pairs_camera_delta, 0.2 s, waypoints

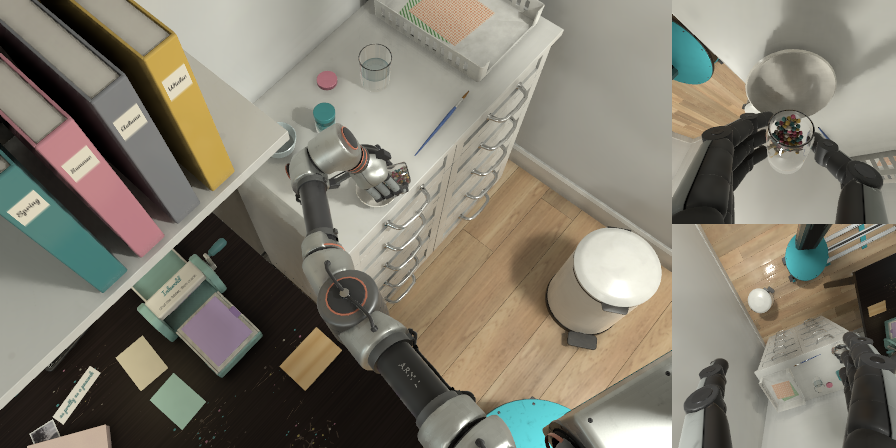R 532 -237 805, 6 41 91, -88 45 -14, 126, tips 0 -75 145, 23 74 147, 0 74 147, -23 74 147. L 121 -100 1379, 53 19 82, -23 -91 35, 41, tips 0 36 145, 23 -19 147, 0 -23 147, -23 -24 146. Base. Camera 1293, -6 -41 -91

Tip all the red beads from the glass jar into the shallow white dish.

R: position x=+0 y=+0 z=+0 ring ring_x=+0 ring_y=+0 ring_z=+0 | L: position x=-4 y=-1 z=-1 rotation rx=+0.9 ry=+4.3 rz=-4.2 grip=-14 thumb thumb_x=+0 thumb_y=-13 thumb_z=-3 index index_x=+0 index_y=+6 index_z=-2 middle middle_x=+0 middle_y=+8 middle_z=-2 ring ring_x=+0 ring_y=+6 ring_z=-2 | base forward=+0 left=+0 turn_left=+0.0
